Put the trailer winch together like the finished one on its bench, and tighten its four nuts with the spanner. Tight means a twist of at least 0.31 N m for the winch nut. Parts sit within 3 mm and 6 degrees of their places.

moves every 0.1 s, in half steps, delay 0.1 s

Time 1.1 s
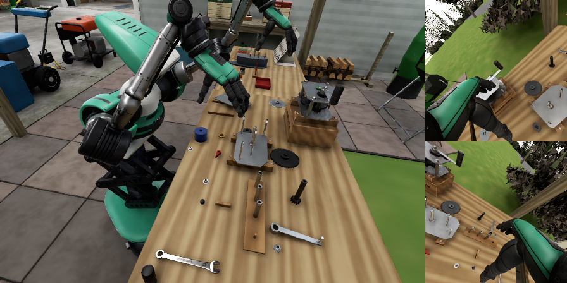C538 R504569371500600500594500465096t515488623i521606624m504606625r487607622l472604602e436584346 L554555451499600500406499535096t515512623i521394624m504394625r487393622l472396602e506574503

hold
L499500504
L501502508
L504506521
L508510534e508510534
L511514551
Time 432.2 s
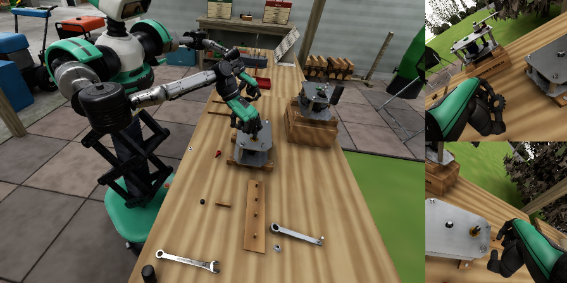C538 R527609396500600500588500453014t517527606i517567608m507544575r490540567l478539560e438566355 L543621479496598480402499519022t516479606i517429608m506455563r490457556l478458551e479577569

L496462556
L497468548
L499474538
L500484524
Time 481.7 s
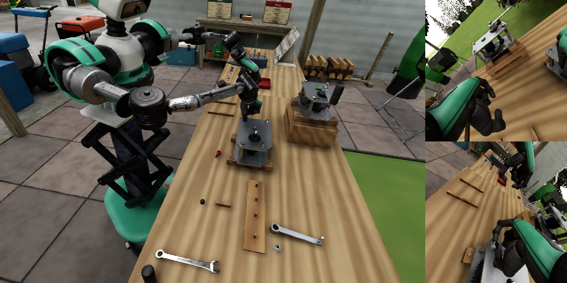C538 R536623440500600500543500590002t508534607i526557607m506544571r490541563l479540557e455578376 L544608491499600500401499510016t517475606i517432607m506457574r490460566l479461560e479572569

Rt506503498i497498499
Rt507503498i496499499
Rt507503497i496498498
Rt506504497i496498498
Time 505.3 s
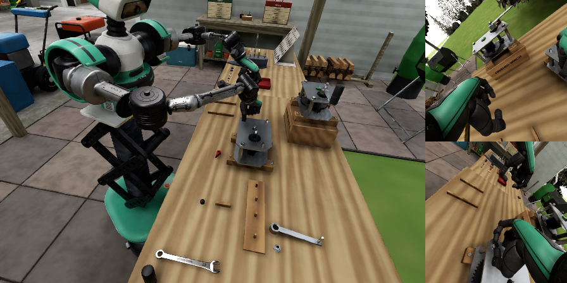C538 R536624440500600500543500590002t513534607i523558608m506544571r490541563l479540557e455578376 L544608491499600500401499510016t517475606i517432607m506457574r490460566l479461560e479572569

Rt506502499i496498499
hold
Rt504503499
Rt502496500i499504500
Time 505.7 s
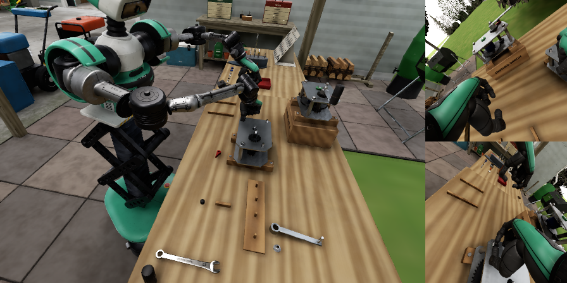C538 R536624440500600500543500590003t518534607i519559608m506544571r490541563l479540557e455578376 L544608491499600500401499510016t517475606i517432607m506457574r490460566l479461560e479572569

Rt501495500i498507500
Rt500495500i500507500
R500500500t496498500i504504500
Rt491500500i509500500
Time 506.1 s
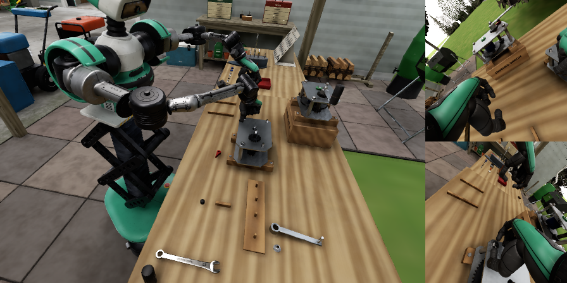C538 R536624440500600500543500590011t519529607i518565608m506544571r490541563l479540557e455578376 L544608491499600500401499510016t517475606i517432607m506457574r490460566l479461560e479572569

Rt488502500i510497500
Rt491502500i507495500
Rt496504500i502495500
Rt502506499i498494499
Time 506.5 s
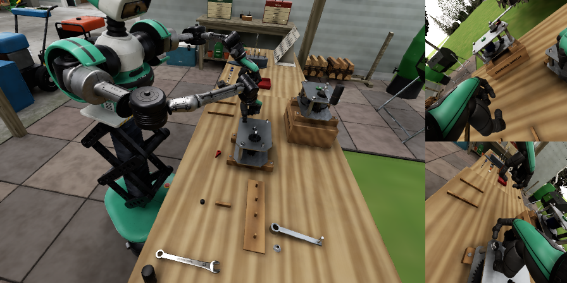C538 R536624440500600500543500590007t507531607i529562608m506544571r490541563l479540557e455578377 L544608491499600500401499510016t517475606i517432607m506457574r490460566l479461560e479572569

Rt505507499i496493498
hold
Rt505504499i498497499
Rt505503499i497498499
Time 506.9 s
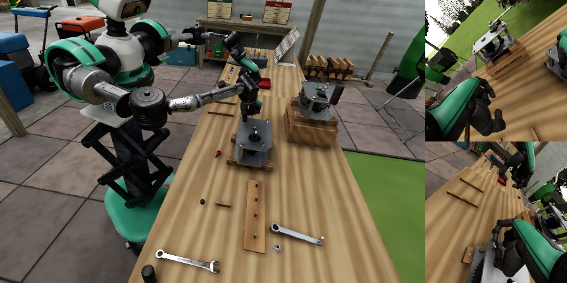C538 R536624440500600500543500590001t508534607i527557607m506544571r490541563l479540557e455578376 L544608491499600500401499510016t517475606i517432607m506457574r490460566l479461560e479572569

Rt506503499i496498499
Rt507503498i496499499
Rt507503498i496498499
Rt506503497i496498498
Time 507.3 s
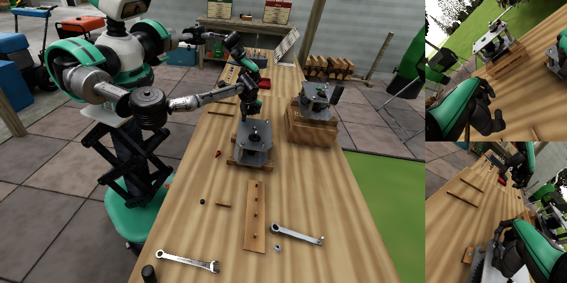C538 R536624440500600500543500590004t514533608i522559608m506544571r490541563l479540557e455578376 L544608491499600500401499510016t517475606i517432607m506457574r490460566l479461560e479572569

Rt506504497
Ri498497499
Rt503498499i499502501
Rt502497499i499506501
